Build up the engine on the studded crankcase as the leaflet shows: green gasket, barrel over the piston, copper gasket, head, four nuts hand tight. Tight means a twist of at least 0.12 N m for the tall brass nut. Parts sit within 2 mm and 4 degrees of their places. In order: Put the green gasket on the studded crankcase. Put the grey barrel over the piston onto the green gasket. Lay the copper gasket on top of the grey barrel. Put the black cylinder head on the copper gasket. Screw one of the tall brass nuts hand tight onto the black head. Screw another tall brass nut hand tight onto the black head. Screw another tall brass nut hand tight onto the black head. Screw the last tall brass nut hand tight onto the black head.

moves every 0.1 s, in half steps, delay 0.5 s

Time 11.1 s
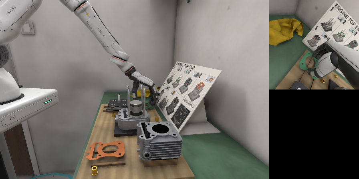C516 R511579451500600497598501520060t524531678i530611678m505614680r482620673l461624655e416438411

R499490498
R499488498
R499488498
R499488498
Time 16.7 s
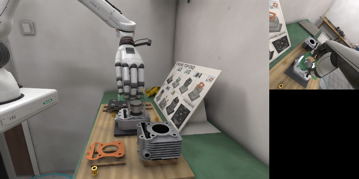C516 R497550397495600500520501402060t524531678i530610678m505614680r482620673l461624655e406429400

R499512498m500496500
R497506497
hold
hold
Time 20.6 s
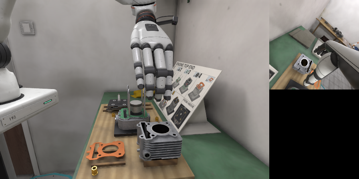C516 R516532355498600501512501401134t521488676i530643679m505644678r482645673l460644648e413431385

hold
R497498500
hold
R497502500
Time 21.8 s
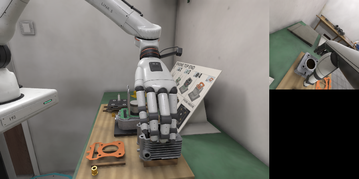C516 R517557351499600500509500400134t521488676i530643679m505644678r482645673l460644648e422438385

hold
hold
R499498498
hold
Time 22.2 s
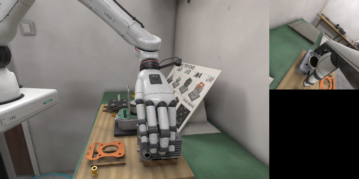C516 R517566351499600500509500400134t521488676i530643679m505644678r482645673l460644648e425442385

R499498498
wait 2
Rt500506500i500499499m501494500r500495500
Rt500512500i500493499m501489500r500490500l500495502
Rt500512500i500493499m500488500r500489500l500495503
Rt500511500i500507498m500488500r500489500
Rt500512500m500488500r500489500l501496502
Rt500508501i500495500m500499500r500496500l501492503
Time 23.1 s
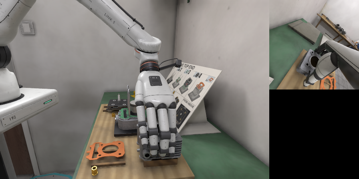C516 R517566351499600500509500400134t521488676i530643679m505644678r482645673l460644648e425442385

Rt500518501i500481502m500498500
Rt501531499i500477501m500494499r500498500
R499498498t501533498i500484500m500491499r500496500
Rt501533497i499486500m500489499r500495500l500499501
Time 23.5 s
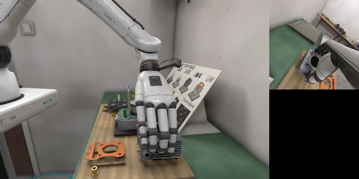C516 R517566351499600500509500400112t522503677i530643678m506630678r482631673l460639650e425442385

Ri499485500m500488499l500498501
Rr500495500
Rr501494500
R499494498
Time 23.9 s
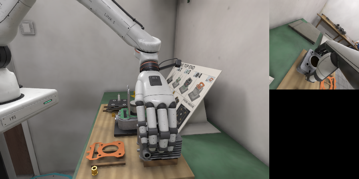C516 R517566351499600500510500400102t522508677i530630679m506630678r482630673l461632653e425441385

R499492498
R499486498
R499476498
R499468498
R500462500
R500454500
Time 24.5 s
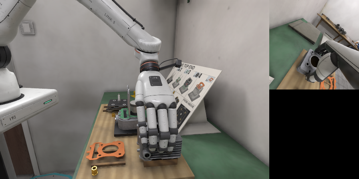C516 R517566351499600500510500400101t522508677i529630679m505630677r482629673l461630654e425442385

R499452498
R499464498
R497482500
hold
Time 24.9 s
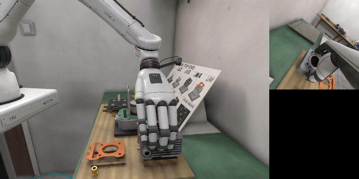C516 R517564351499600500509500400101t522508677i529630679m505630677r482629673l461630654e424440385

Rt499533498i500485501
hold
hold
R499464498
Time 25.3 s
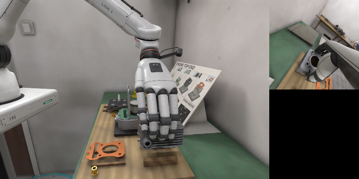C516 R518556351499600500509500400101t523508677i529630679m505630677r482629673l461630654e421438385

R499434498
R499404498
R497392500t498533497
R497382505
R493384516
R479408546501498502500
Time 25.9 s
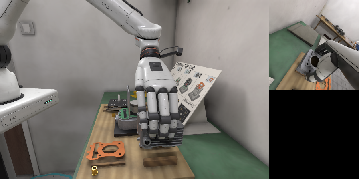C516 R518552351499600500509500400101t522508677i530630679m505630677r482629673l461630654e419436385

R467434575
R459462595
R457476601
R457484604
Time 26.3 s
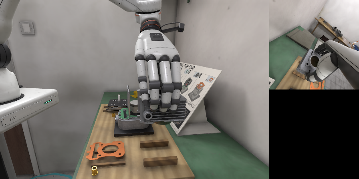C516 R517533352500600500509500400101t522508677i530630679m505630677r482629673l461630654e413431385

R456484603
R456486603503498503500
R459494595
R474520559
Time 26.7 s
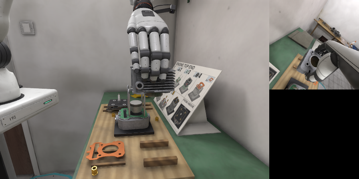C516 R512519366500600500510500400101t522508677i530630679m505630677r482629673l461630654e404426389

R487542522
R496534501
R497506500501500502500
hold
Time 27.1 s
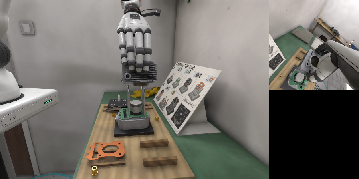C516 R502517391500600500510500401101t522508677i530630679m505630677r482629673l461630654e397424396

hold
R497494497
hold
R497494497
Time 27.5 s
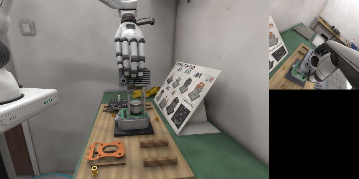C516 R499524397499600500511500401101t522508677i530630679m505630677r482629673l461630654e399425397

hold
hold
R496492498
hold
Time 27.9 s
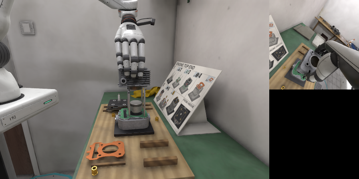C516 R499524397498600500511500401101t522508677i530630679m505630677r482629673l461630654e399425397

R497492497
R497494497
R496498498
R496502498499502498500
R497504497
R499504498
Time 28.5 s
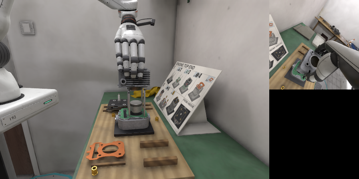C516 R499524397498600500511500401101t522508677i530630679m505630677r482629673l461630654e399425397

R496504498
R496504498
hold
hold
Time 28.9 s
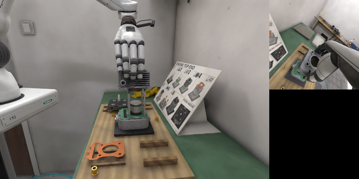C516 R499526397499600500510500400101t522508677i530630679m505630677r482629673l461630654e399425397

hold
hold
Rt498532497m501488500r500494500
R496488498
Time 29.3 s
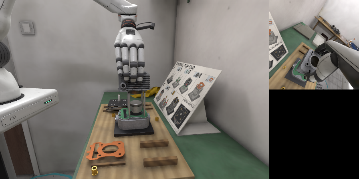C516 R499528397499600500510500400101t521508677i530630679m505630677r482629673l461630654e400425398

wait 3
R499516498
R499540498
R497548500
R496538498
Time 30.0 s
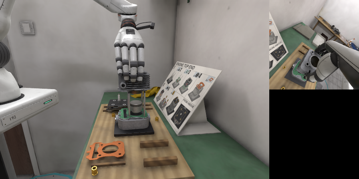C516 R499528397499600500510500400101t521508677i530630679m506630678r482629673l461630654e400425398

R496532498
R497536497
R499548498
R497552497
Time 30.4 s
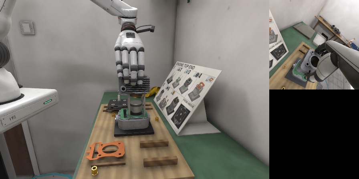C516 R499533397499600500510500400101t521508677i530630679m506630678r482629673l461630654e402426398

R496544498
R496526498
R497512500
R497506500
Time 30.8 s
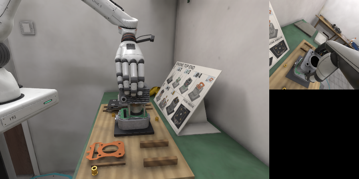C516 R499545397499600500510500400101t521508677i530630679m506630678r482629673l461630654e407429400

R496500498
R497494497
hold
hold
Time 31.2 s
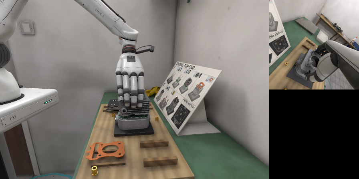C516 R499554397499600500510500400101t521507677i530630679m506630678r482629673l461630654e410431401

R497500500t500525499i500489501m501491500r500496500l500498501
Rt500508500i500496500m500497500r500499500l500500501
Rt500499500i500501500m500501500r500501500l500501500
Rt500499500i500501500m500501500r500501500
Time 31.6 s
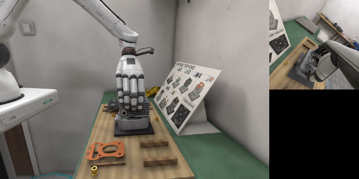C516 R499556397499600500510500401101t521507677i530630679m506630678r482629673l461630654e411432402

Rt500498500i500502500m500502500r500502500l500503499
Rt500498500i500502500m500502500r500502500l500503499
Rt500493500i500506500m500506500r500506500l500506498
Rt500487500i500512500m500510500r500510500l500511495
Rt500489500i500509500m500507500
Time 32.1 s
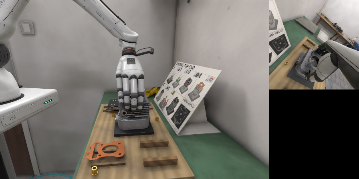C516 R499556397499600500510500400103t521506677i530631679m506630678r482630673l461629654e411432402

R497496497i500504500l499506497
Ri500498500
Ri500497500
hold
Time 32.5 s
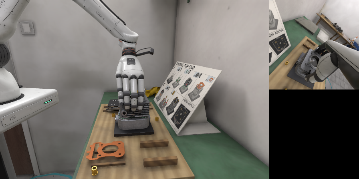C516 R499556397499600500510500400115t521501677i530637679m506635678r482635673l461634652e411432402

hold
R499474498
R499448498
R497424500
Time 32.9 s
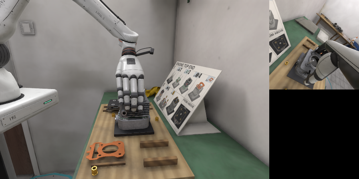C516 R499556397499600500510500400129t521492677i530642679m506641678r482641673l460642649e411432402

R496416498
R496424498
R497438497
R499468498
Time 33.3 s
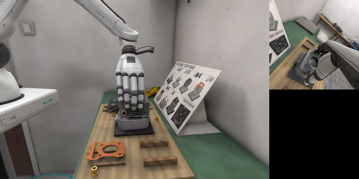C516 R499552397499600500510500401128t521491677i530641678m506641678r482641673l460642648e410432401

R499490498
hold
hold
hold
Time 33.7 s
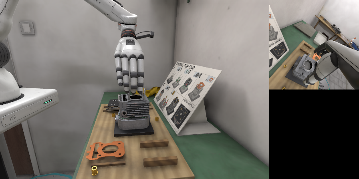C516 R499535397499600500510500400128t521491677i530641678m506641678r482642673l460642648e402426399

hold
Rl500499501
Rt500498500i501502500m501502500r500489500l500497501
Rt500496499i502505499m502504500r501451490l503473508
Rt500494499i503506499m503507500r502423460l508431493
Rt501495499i503505499m502506500r504432428l510417456
Rr502465438l506446431
Rr501492468l501484448
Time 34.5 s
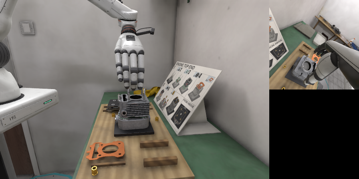C516 R499534397499600500510500400129t521491677i530641678m506641678r482641673l460642649e402426399

Rr501500494l499502476
Rr501500497l501501494
R497484497t499510501i500495501m500495500r500501494l501500496
R497458497t499515501i500489501m500490500
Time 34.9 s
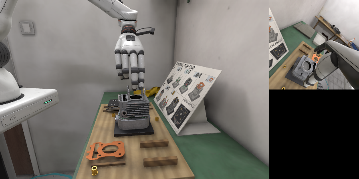C516 R499534397499600500510500400137t521485675i533648677m508648678r485558616l469558626e402426399

R486456480497498500500t500515501i500488501m500489500
R469480451494498500500t500512500i500489500m501489500
R457508424494500500500t500513500i500490500m500489500
R451528414494500500500t500512500i500490500m500488500
